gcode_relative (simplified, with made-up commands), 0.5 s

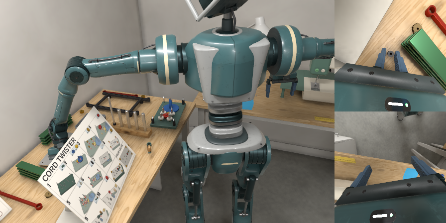R 273 -332 149, 0 0 -100, 0 100 0, 110. L -40 682 22, -47 -6 -88, -13 99 0, 24. Base. Camera -903 210 869, 84 2 -55, -3 -100 -7

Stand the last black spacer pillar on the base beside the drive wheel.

T2 G91 G1 X0.1 Y0.1 Z-0.2 A-0.4 B0.0 C0.0 S16.7
